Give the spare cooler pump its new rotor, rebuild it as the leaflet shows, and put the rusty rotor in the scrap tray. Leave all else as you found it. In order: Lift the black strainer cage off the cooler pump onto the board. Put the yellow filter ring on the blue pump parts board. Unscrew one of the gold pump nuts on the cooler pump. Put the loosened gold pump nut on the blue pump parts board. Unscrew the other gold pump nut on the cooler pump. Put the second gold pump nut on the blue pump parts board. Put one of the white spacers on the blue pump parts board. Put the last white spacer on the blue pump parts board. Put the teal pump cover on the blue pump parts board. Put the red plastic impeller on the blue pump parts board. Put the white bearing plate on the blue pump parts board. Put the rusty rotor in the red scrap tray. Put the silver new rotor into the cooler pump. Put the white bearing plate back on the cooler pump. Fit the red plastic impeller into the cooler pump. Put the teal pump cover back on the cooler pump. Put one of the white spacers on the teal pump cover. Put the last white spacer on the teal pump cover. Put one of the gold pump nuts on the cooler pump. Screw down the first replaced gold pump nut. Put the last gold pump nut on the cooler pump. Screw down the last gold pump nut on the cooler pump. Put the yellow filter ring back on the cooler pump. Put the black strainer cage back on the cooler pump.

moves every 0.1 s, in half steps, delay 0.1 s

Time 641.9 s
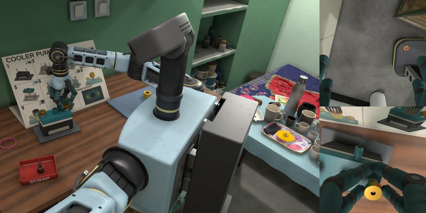C533 R419674505500600500561501579000t518496630i519507631m481519631r481482631e496627510 L401648327500600500544500590112t519566631i519434631m481434631r481566631e470593291

R507498505500528500500
R509498505500544500500
R511498506500554500500
R511498506500558500500
R511498506500558500500
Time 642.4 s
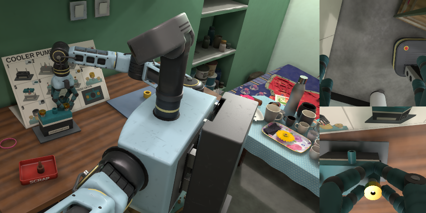C533 R420674506500600500581500559000t518496630i519507631m481518631r481482631e497628511 L401648327500600500544500590112t519566631i519434631m481434631r481566631e470593291

R511498506500558500500
R511500504500558500500
R511500504500558500500
R514500503500558500500r500516494
R514498503500560500500
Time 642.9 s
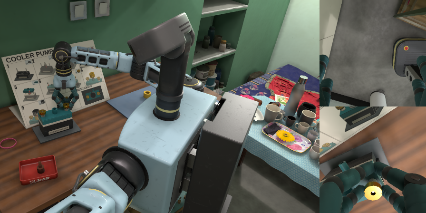C533 R422674507499600500598501518000t518496630i519507631m481518631r481483631e498628512 L401648327500600500544500590112t519566631i519434631m481434631r481566631e470593291

R514498503500560500500
R513498500500558500500
R513500498500558500500
R513500498500558500500
R513498498500558500500
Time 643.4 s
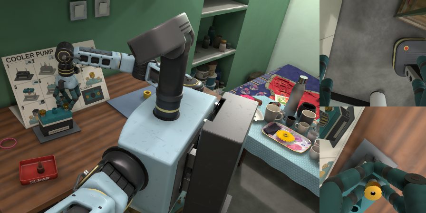C533 R425674507499600501596501472000t518496630i519507631m481518631r481482631e500629513 L401648327500600500544500590112t519566631i519434631m481434631r481566631e470593291

R512498496500558500500
R512500496500560500500
R513500494500560500500
R511498493498558499500
R511498493498558499500
